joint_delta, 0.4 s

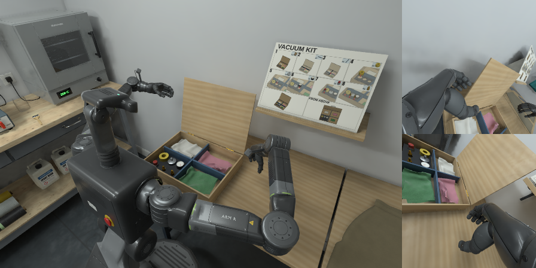R joints 87 74 -70 101 105 -69 -25, 470 -331 188, 0 0 -100, 64 77 0, 58, tips 15 10 125, 21 83 125, 4 83 125, -12 83 122, -28 86 110. L joints 82 52 -55 53 134 -70 16, 617 313 308, -12 -95 -30, -99 11 7, 52, tips 15 -13 124, 21 -80 125, 4 -81 125, -12 -81 122, -28 -83 109. Torso joints 247. Base. Camera -216 -576 903, 63 49 -60, 58 -81 -6

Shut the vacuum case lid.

Ri500500500m500500500r500500500l500499500 L492466512439533532602501t500500500i500500500m500500500r500500500l500499500 B500500500
